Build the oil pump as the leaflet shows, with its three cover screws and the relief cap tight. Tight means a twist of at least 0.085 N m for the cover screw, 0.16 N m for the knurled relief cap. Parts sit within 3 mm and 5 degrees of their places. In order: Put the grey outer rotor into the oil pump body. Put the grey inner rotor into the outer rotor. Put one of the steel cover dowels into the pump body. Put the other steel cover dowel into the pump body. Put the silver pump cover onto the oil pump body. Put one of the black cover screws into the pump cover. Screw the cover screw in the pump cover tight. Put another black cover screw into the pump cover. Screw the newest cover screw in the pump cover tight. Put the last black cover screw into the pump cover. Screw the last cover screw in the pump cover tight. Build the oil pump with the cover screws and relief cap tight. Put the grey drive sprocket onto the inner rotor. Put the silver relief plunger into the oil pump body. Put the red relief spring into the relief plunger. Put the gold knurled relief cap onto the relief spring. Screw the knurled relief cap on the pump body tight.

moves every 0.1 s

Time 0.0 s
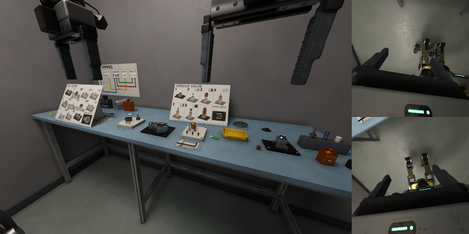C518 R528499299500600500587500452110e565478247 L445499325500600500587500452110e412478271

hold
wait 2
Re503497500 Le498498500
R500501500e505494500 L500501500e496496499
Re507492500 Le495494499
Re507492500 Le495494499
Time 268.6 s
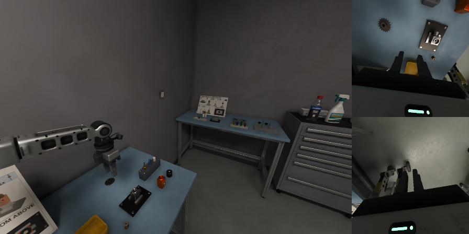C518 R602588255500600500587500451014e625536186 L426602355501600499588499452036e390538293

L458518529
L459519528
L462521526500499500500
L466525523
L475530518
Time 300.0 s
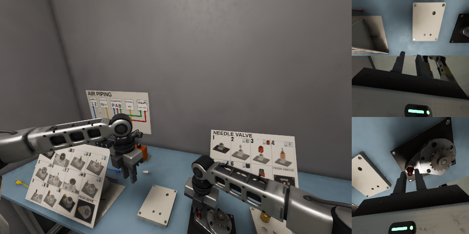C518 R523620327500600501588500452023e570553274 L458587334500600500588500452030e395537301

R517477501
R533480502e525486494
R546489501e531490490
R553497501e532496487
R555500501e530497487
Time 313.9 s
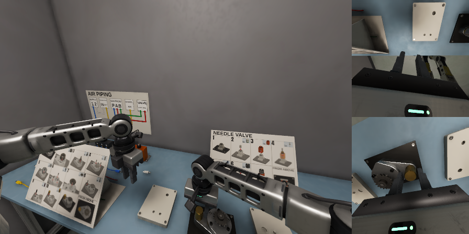C518 R523621328500600500403500526037e569552274 L458588334500600500588500452030e395537301

R500500500500466500500
hold
hold
hold
hold
R500500501500500500463
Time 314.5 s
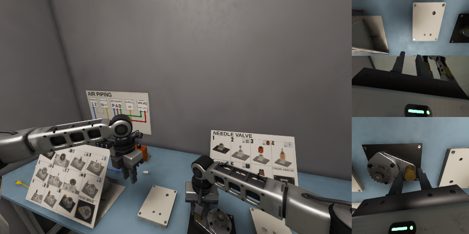C518 R523622328500600500400500506037e569552274 L458588334500600500588500452030e395537301

hold
R500500500
hold
R500500500500504500500
R500500500500523500500
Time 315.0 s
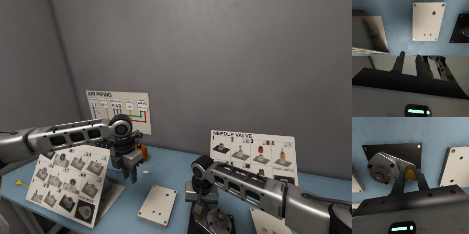C518 R523622328500600500401500512030e569552274 L458588334500600500588500452030e395537301

R500500500500544500500e500501500
R500500500500554500500
R500500500500556500500
R500500500500557500500e500500500
R500500500500557500500
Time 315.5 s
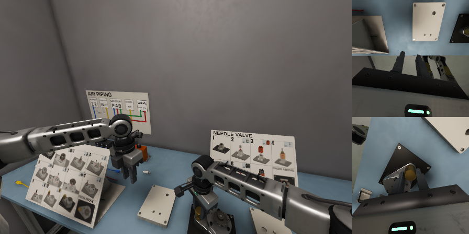C518 R523621328500600500447500585030e569553274 L458588334500600500588500452030e395537301

R500500500500557500500
R500500500500557500500
R500500500500557500500e500501500
R500500500500556500500
R500500500500556500500
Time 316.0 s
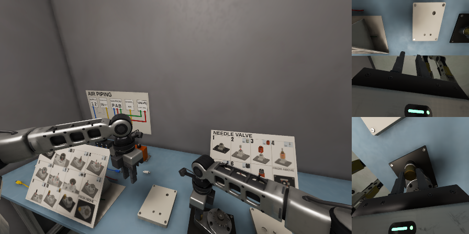C518 R523621328500600500555500584030e569554274 L458588334500600500588500452030e395537301

R500499500500557500500
R500499500500557500500e500501500
R500499500500557500500
R500499500500557500500
R500499500500557500500
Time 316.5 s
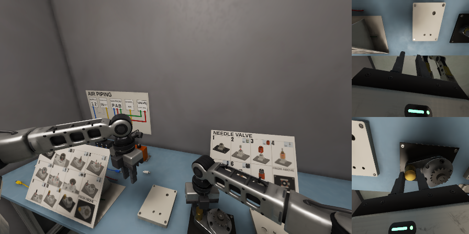C518 R523621328500600500600500494030e570556273 L458588334500600500588500452030e395537301

R500499500500556500500e499500501
R500499500500556499500
R500499500500557500500
R500499500500557500500
R500499500500557500500
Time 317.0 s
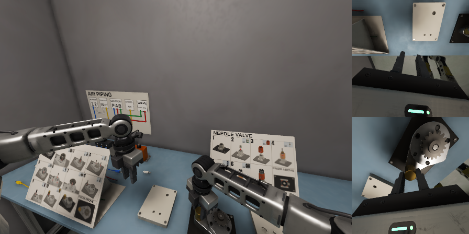C518 R523622328500600500545500411030e569558273 L458588334500600500588500452030e395537301

R500499500500557500500e499502500
R500499500500557500500
R500499500500553500500
R500499500500533500500
R500499500500512500500
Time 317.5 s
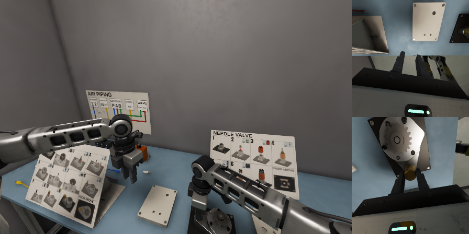C518 R523622328500600500466500406030e569560272 L458588334500600500588500452030e395537301

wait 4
R500498500
hold
hold
R500498500500500500514
R500498500500500500508
hold
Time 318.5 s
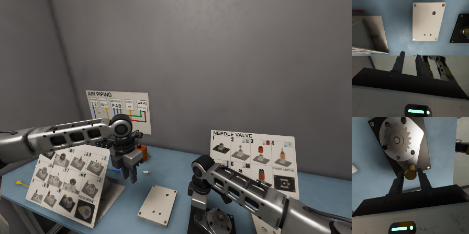C518 R523621328500600500466500406038e569560272 L458588334500600500588500452030e395537301

hold
R500500500500488500500
R500500500500466500500
R500500500500449500500e501493502
R500501500500444500500
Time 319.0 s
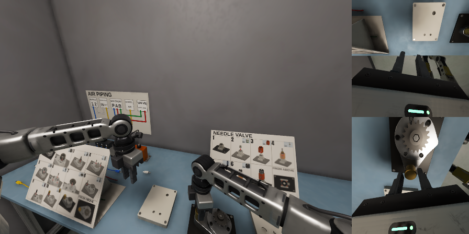C518 R523621328500600500518500402038e569559273 L458588334500600500588500452030e395537301

R500501500500443500500
R500500500499443500500
R501500500500444500500e501494502
R500500500500444500500
R500500500500443500500
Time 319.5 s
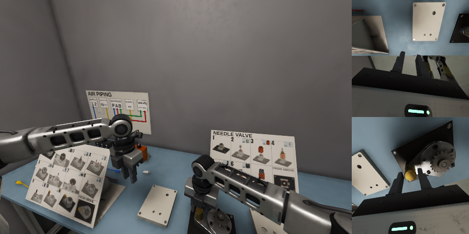C518 R523621328500600500594500466038e569556273 L458588334500600500588500452030e395537301

R499500500500443500500
R500500500500444500500e500496501
R500500499500444500500
R500500499500443500500
R500500500500443500500e500496501
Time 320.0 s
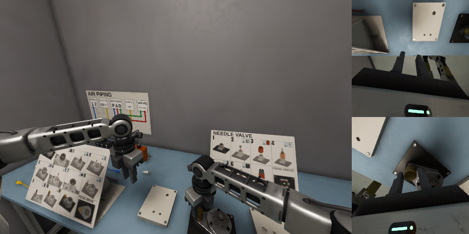C518 R523621328500600500577500564038e570555273 L458588334500600500588500452030e395537301

R500499501500443500500
R500499500500443500500
R500500500500444500500e500496501
R501500500500444500500
R500500500500443500500
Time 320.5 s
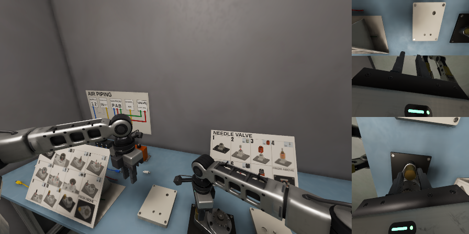C518 R523621328500600500483500599038e569553274 L458588334500600500588500452030e395537301

R500500500500443500500
R500500500500444500500e499496501
R500500500500444500500
R500500500500443500500
R500500500500443500500
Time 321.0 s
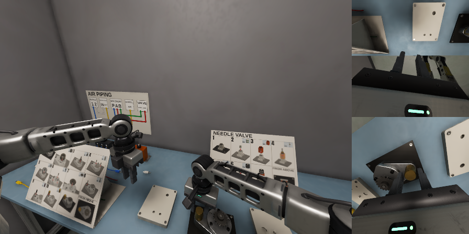C518 R523621328500600499406500535038e569552274 L458588334500600500588500452030e395537301

R500500500500456500500e501496500
R500500500500478500500
hold
hold
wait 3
R501501500
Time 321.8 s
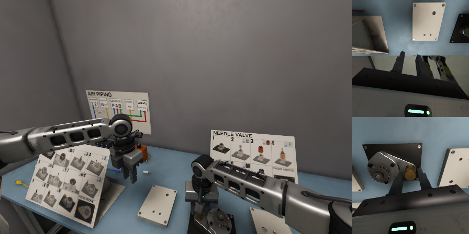C518 R523621328500600499400501506038e569551274 L458588334500600500588500452030e395537301

hold
R500501500
hold
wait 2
R499501500500500500463
hold
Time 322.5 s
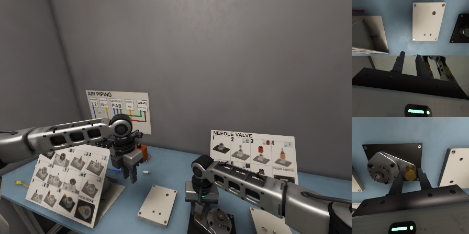C518 R523621328500600499400501506033e569551274 L458588334500600500588500452030e395537301

hold
hold
R499501500500504500500
R500500500500523500500
R500500500501544500500
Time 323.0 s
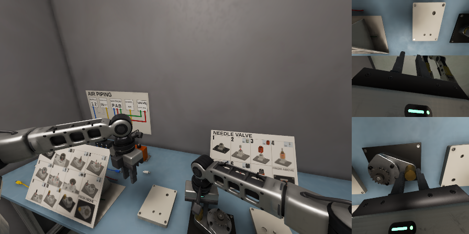C518 R523621328500600499402501520030e569552274 L458588334500600500588500452030e395537301

R500500500501554500500
R500500500500556500500e499502500
R499500500500557501500
R499500500500557500500e499501500
R500500500500556500500
